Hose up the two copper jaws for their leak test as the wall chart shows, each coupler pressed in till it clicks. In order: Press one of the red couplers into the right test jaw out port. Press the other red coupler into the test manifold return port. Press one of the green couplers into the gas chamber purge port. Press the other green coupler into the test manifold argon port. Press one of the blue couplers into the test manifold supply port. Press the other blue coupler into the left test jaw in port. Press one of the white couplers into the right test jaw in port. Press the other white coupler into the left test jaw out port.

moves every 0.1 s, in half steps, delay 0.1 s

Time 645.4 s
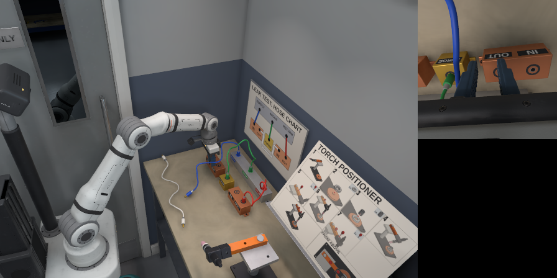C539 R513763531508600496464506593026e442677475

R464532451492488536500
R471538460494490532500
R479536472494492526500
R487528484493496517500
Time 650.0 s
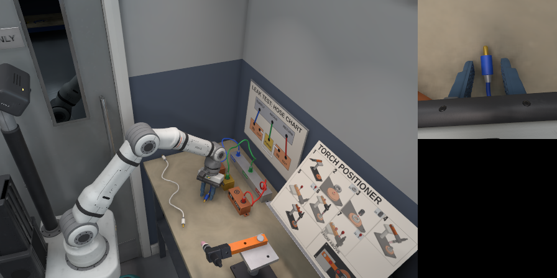C539 R509784497487596474411500546035e450679469

hold
hold
hold
hold
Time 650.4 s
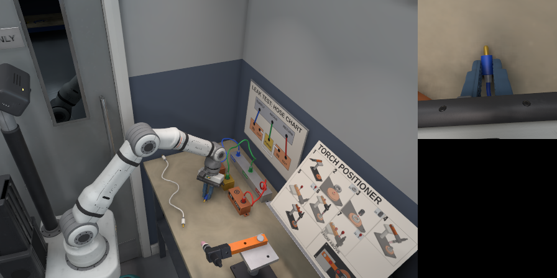C539 R509784497487596474411500546015e450679469

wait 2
R500492504503500497500
R502482512507500494500
R503472520514502486500
R503470525520504482500
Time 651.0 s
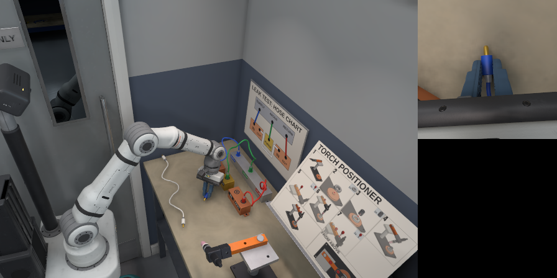C539 R509781498490597477411502546015e449678468

R503470529526506478500
R504474532529508477500
R505476535529508477500
R507478537529508477500
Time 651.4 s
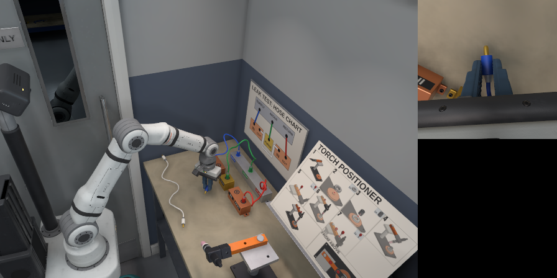C539 R510776505505600496414506551015e441671464

R508480540529508475500
R509482542531508476500
R507482546531510478500
R508482549529510477500
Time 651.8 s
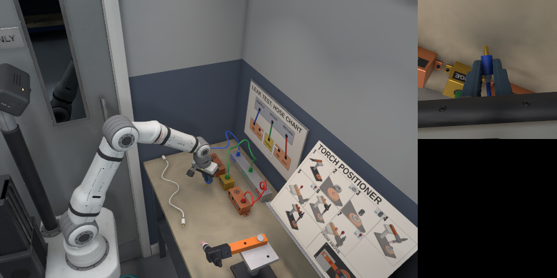C539 R511772513521596516418508557015e435666460

R509480553529510477500
R509480553529510477500
R512480556529510477500
R510480560529510477500
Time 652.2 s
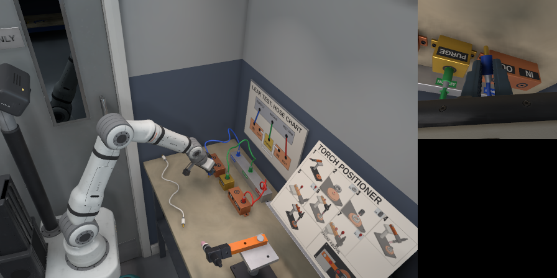C539 R513768524538586533424508565015e430664460

R511480565529510477500
R512478567531512478500
R512480572531510478500
R512482576529510477500
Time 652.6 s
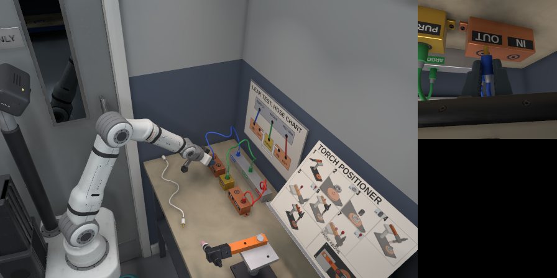C539 R516764538554570546431505572015e429664463

R511486574525510480500
R511492565519508484500
R506498543513504490500
R505502526
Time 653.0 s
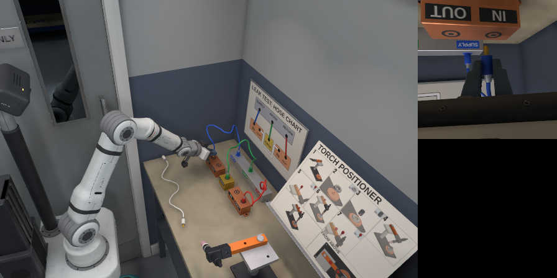C539 R518762551564556552436502577015e431668470

R500502511
hold
R500500500
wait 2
R500508500
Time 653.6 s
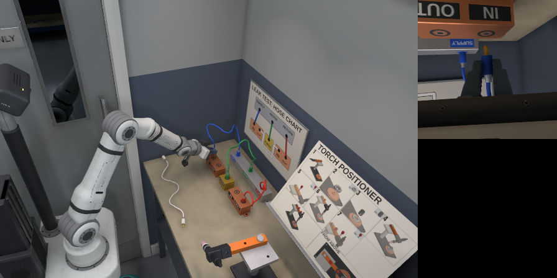C539 R518762554565554554436501577015e431670472

R497514501503500499500
R497520501
R497520501
R500518500
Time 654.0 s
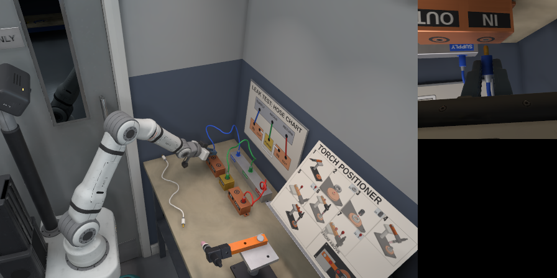C539 R518765554566553554436500577015e432671474

R500520500
R501522498
R499528497
R501532498
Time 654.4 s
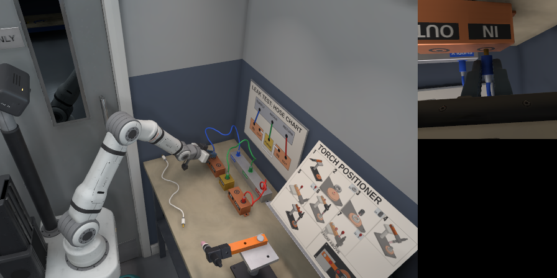C539 R518768555566552555436500577015e434672475

R501532498
R501532498
hold
R499514497
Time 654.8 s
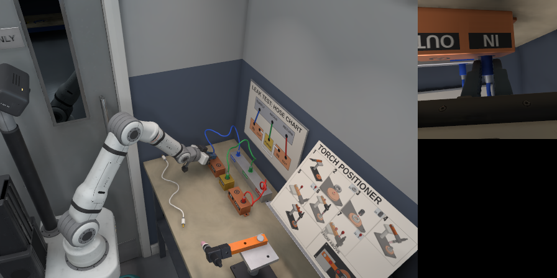C539 R518770555567550555436500577015e435673476

R499506497
R499500497
R499496497
hold
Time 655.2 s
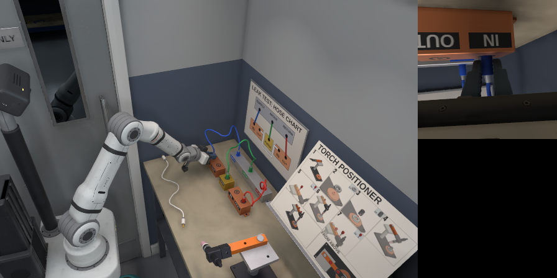C539 R518770555566551555436500577015e435673476

R499496497
hold
hold
R499496497500500500511
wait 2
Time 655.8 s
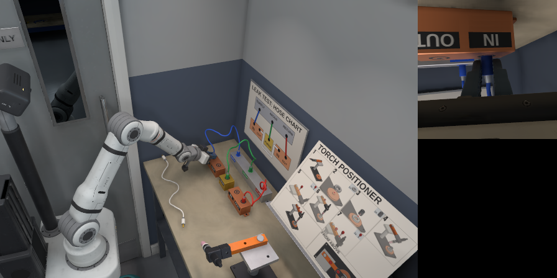C539 R518770555566552554436500577015e435673476

hold
hold
hold
R495496496
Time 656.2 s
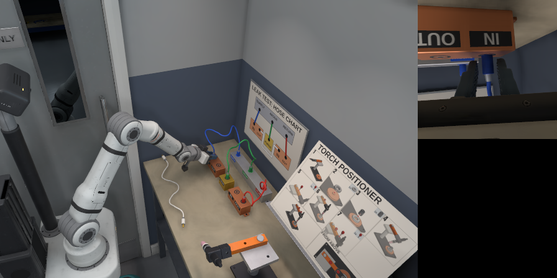C539 R518770554566552554436500577026e434673475

R487488490
R476478479497498501500
R466470467491494505500
R461468458485490509500
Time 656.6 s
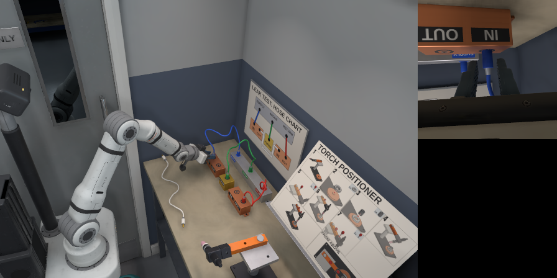C539 R514767551565554554435501576026e432670473

R463474453478486513500
R468482450472484515500
R472488448470482516500
R474492446470482516500
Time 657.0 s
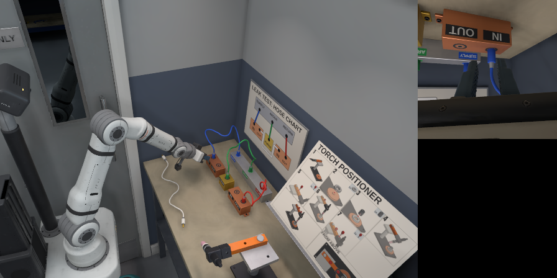C539 R507762541554567550428507569026e425663464

R476494443468484515500
R478496442466484514500
R479498440467484513500
R478500442467486513500
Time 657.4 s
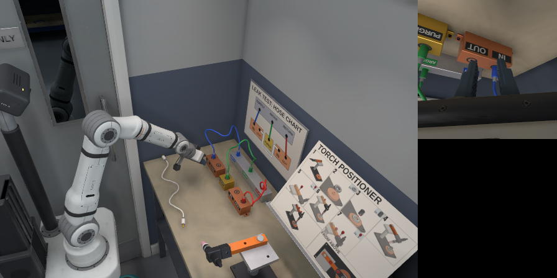C539 R502760529541583539419514557026e421660457

R478500442466486514500
R480500442464486514500
R480500442465486512500
R480504442465488512500
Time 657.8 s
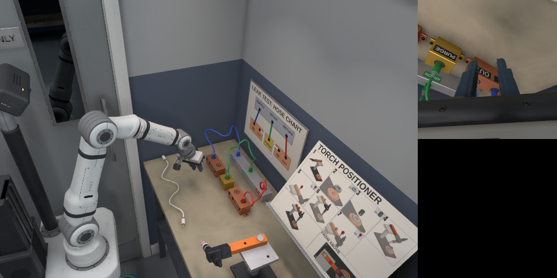C539 R498760517530593521412519544026e419658454

R480504442465488512500
R482504443465488512500
R482504443465488512500
R480508442464488514500
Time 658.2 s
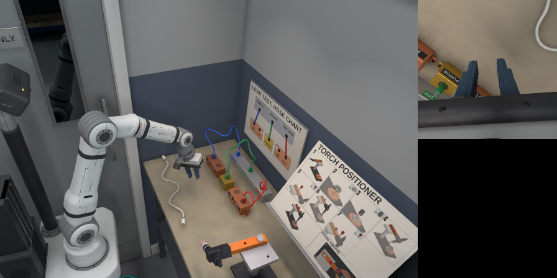C539 R494761505522598499407521531026e419658454

R480510442462488513500
R482510443463490511500
R483508446465490512500
R483510446465490512500
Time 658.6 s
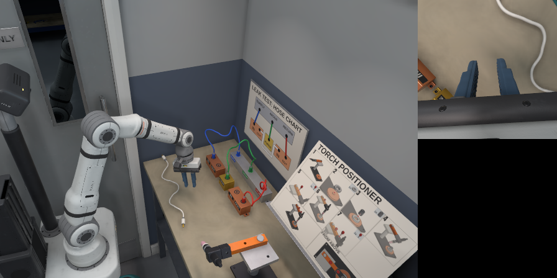C539 R490763493515596476404519518026e421659455

R483514446462490513500
R482516448462490513500
R484518448464490514500
R485520451465490512500
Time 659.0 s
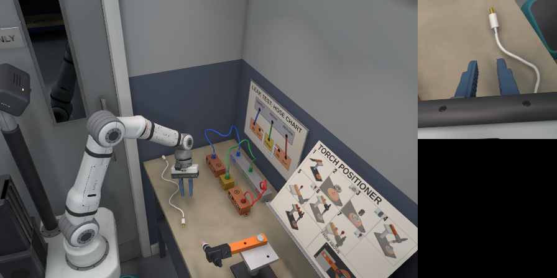C539 R487766482509587452401514506026e424661459

R486524454465490512500
R489528459467490512500
R491532464471492514500
R493528474478494511500
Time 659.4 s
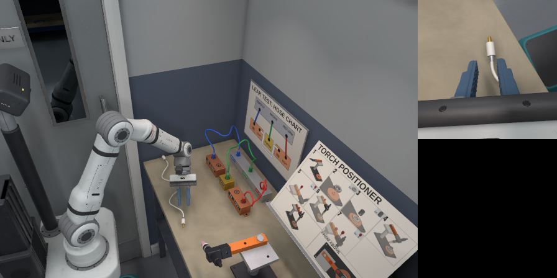C539 R484771472506574433400505497026e429665464

R498522484486498507500
R499512491
hold
R498500499500500500500
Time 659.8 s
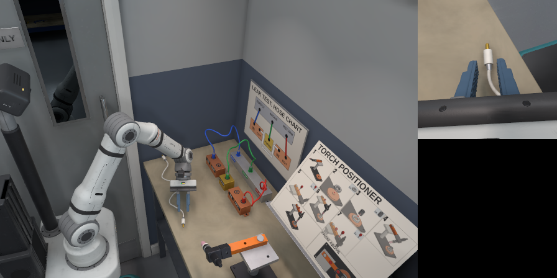C539 R484775469504568427400500495026e434669468

hold
hold
R499506491
R499514480
R501522470
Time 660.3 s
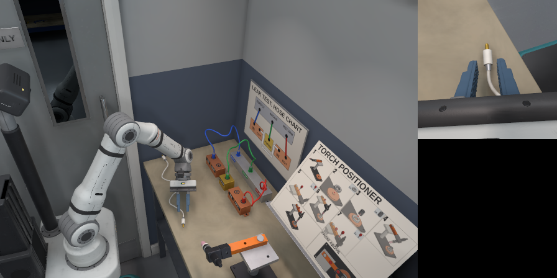C539 R484775469504568427400500495026e434669468

R502526468498500499500
R501524477
R498522488
R500516496
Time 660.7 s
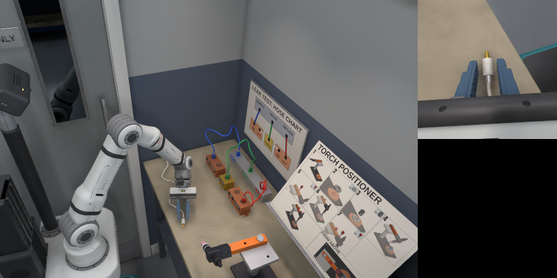C539 R484781463504568426400501495026e436670468

R501512498
hold
hold
R500498500500500500474
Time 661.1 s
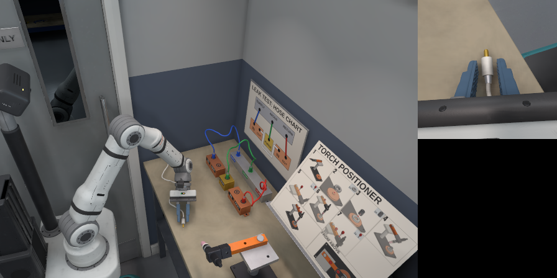C539 R484783462504568426400501495026e437671469

R500500500
hold
hold
hold
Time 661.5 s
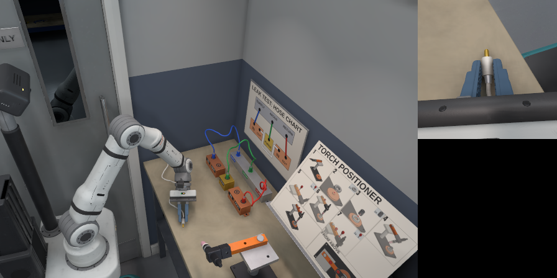C539 R484783462504568426400501495015e437671469

hold
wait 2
R505492504503500499500
R510482506509502495500
R520472510518508492500
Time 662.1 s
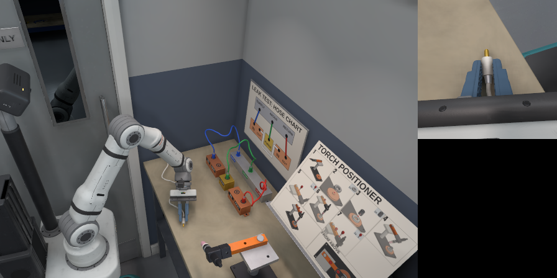C539 R485782463504568427400501495014e437671468

R524470514527512492500
R529474518532512491500
R529476518534514490500
R531478519534514490500
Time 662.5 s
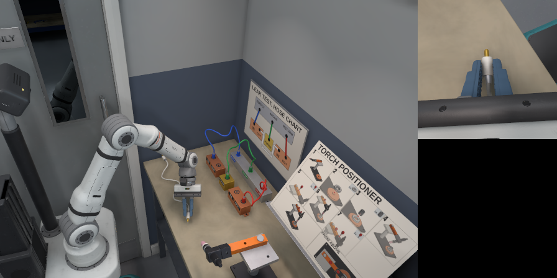C539 R490777466504581441400507504014e434666462

R531478519535514493500
R533478520535514493500
R532478522536512491500
R532480522534512490500
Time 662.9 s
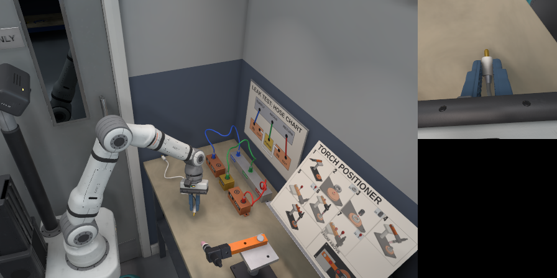C539 R497772470504593463402510517014e431663455

R533480524534512490500
R538482524536514491500
R540484525537514489500
R540488523535514488500
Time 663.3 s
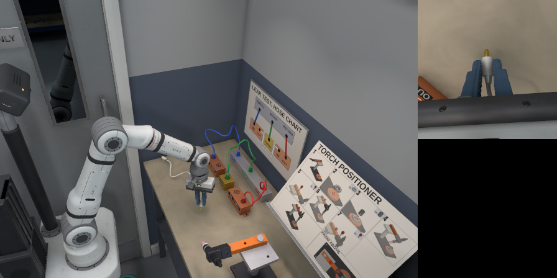C539 R503769474507598484404511527014e429661449

R542488524532514489500
R544488524532514489500
R544488524535516488500
R544488524534516486500
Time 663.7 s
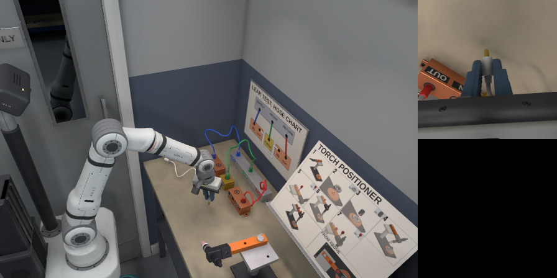C539 R513766480515598510409510540014e430660446

R545488522532516485500
R546488525531518487500
R549488524531520487500
R550488527530520484500
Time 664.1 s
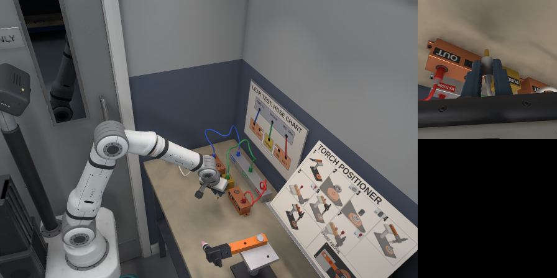C539 R522763486527592530416507554014e431661444

R552490527528522483500
R552490527526524485500
R553492528524524484500
R550496527520524487500
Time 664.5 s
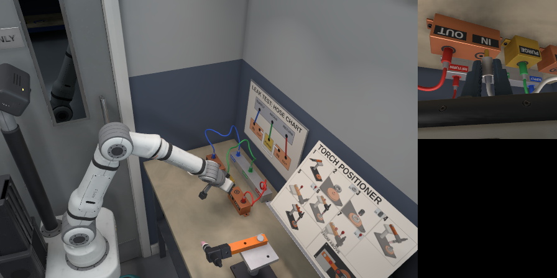C539 R533761491542581541426504568014e434662444

R547502523515522489500
R534506518509514493500
R520504510506506496500
R509500506
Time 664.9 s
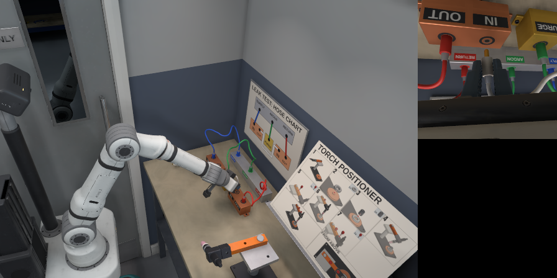C539 R542762496552574543436501577014e439665447

hold
R499500502
hold
hold
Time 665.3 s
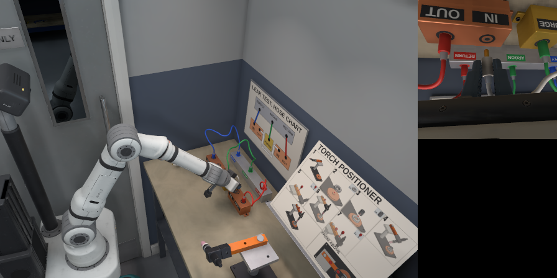C539 R542762496553573543436501577014e440665447

hold
R498508499
R497516501
R497520501502502501500
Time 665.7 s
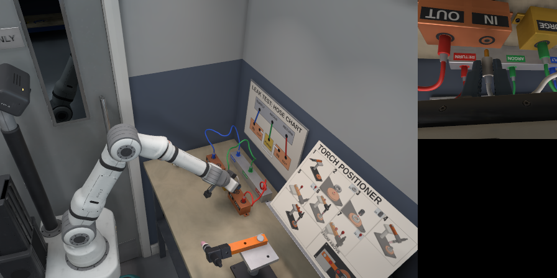C539 R542763496553573543436501577014e440666447

R499518502
R500520500
R500522500
R500524500
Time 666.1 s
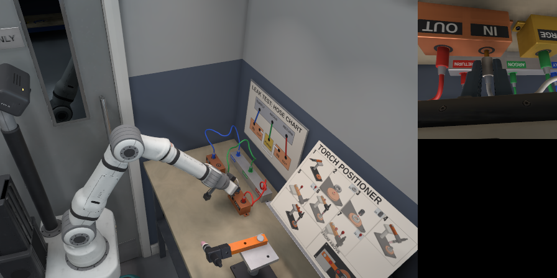C539 R542767497553573544437500577015e442667448

R498528499
R498532499
R498534499
hold
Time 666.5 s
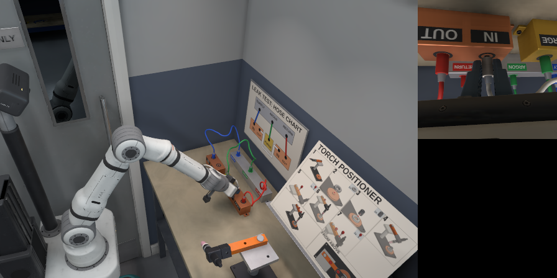C539 R542770497554571544437500577014e443668448

hold
R498512499
R498502499
R498498499
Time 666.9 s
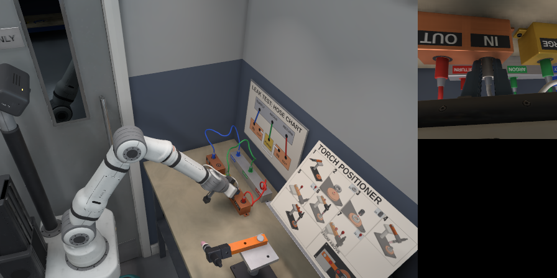C539 R542771497554572544437500577015e444668448

R498494499
hold
hold
R498494499501498498511
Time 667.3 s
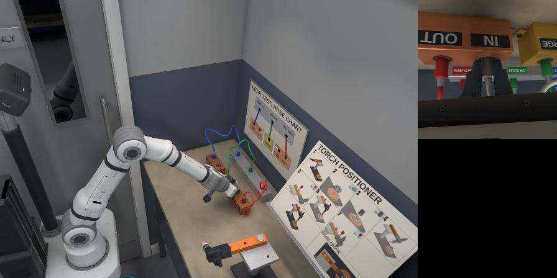C539 R542771497553573543437500577015e444668448

hold
hold
hold
hold
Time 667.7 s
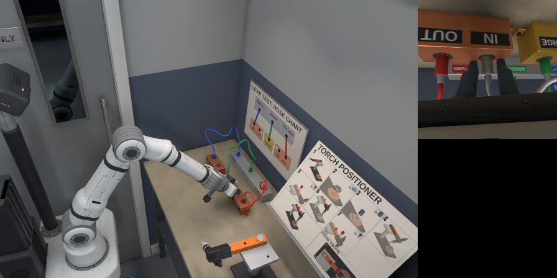C539 R542770497553572544436500577026e443668448

hold
R498498499
R490492494
R479484487499502502500
R464474488504504506500
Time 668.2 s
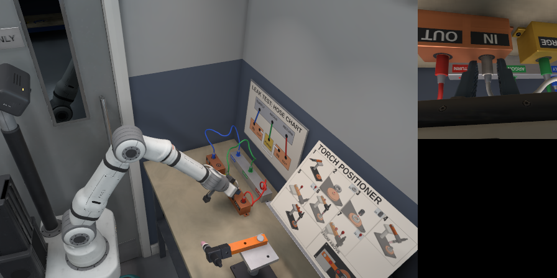C539 R542770496553573544436500577026e443667448

R450472495508506512500
R444478512513508520500
R441488528515510528500
R444496538514512534500
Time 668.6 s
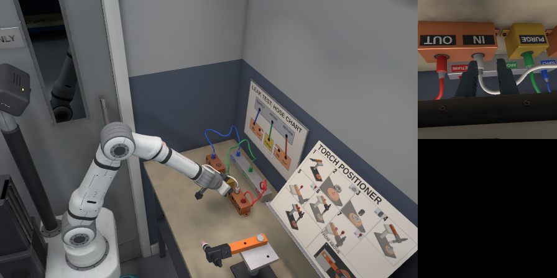C539 R532764495549574546440491579026e435663446

R444500542514514536500
R445500545511516537500
R447500545509516536500
R450500544507518535500
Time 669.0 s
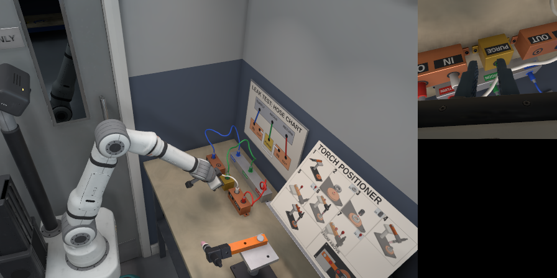C539 R520764504534580549453470583026e431661447

R450502544505518536500
R449502546500518537500
R451502547498520536500
R453500548499522534500
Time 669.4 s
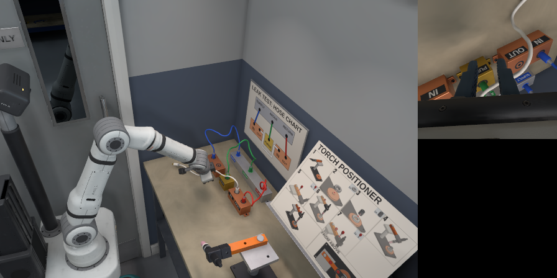C539 R509764513519586547473458587026e430661451

R453500548497522533500
R452500550495522533500
R455502548493522534500
R455502547491522533500
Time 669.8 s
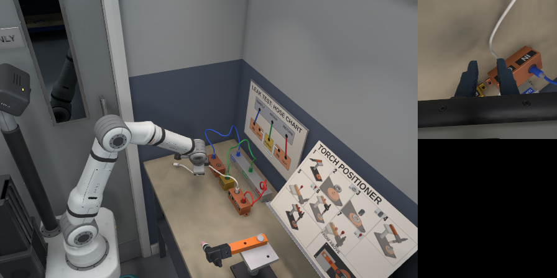C539 R499765523505590543498457590026e430663455

R457504547492522531500
R455508547490522530500
R457510543489524532500
R459510542487524532500
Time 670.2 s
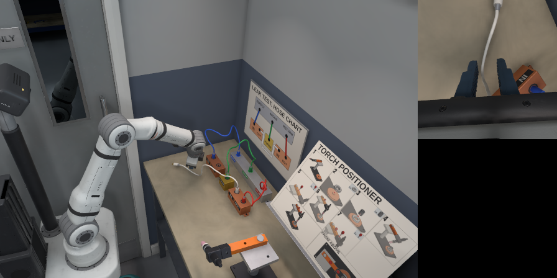C539 R490765533490593537521466592026e432665462

R459510542488522530500
R460512540488522530500
R461516538486522529500
R464520535486520529500
